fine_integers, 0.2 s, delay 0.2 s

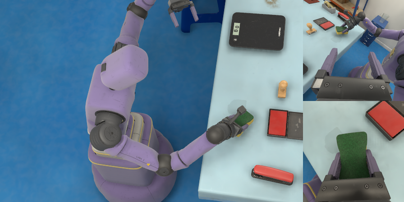R 521 20 791, 40 61 -68, 84 -55 0, 50. L 293 300 1019, 47 -83 -31, -83 -53 17, 68. Camera 562 -723 2567, -20 40 -90, 98 18 -13
52077,1951,79055,-22666,-12300,-9904,4981,29319,29960,101915,19038,-8907,12438,6800

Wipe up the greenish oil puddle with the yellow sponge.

50454,-182,79325,-22523,-12547,-9767,3841,29346,29963,101897,19050,-8918,12444,6800
